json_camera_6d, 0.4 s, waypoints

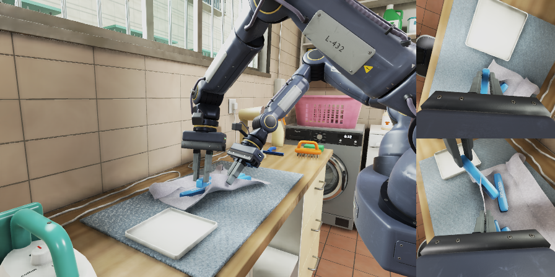R 65 128 778, -55 79 -25, -57 -14 81, 2. L -18 103 667, -8 100 -6, -95 -6 30, 17. Base. Camera 305, 1 -99 -17
{"right": {"position": [0.065, 0.128, 0.778], "rotation": [-0.606, -0.591, -0.532, -0.570, -0.143, 0.809], "gripper": 0.002}, "left": {"position": [-0.018, 0.103, 0.667], "rotation": [-0.294, -0.079, -0.953, -0.953, -0.059, 0.298], "gripper": 0.017}, "base": [0.000, 0.000, 0.000]}

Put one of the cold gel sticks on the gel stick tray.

{"right": {"position": [0.066, 0.128, 0.777], "rotation": [-0.609, -0.592, -0.528, -0.566, -0.143, 0.812], "gripper": 0.000}, "left": {"position": [-0.018, 0.103, 0.667], "rotation": [-0.278, -0.074, -0.958, -0.958, -0.053, 0.283], "gripper": 0.010}, "base": [0.000, 0.000, 0.000]}
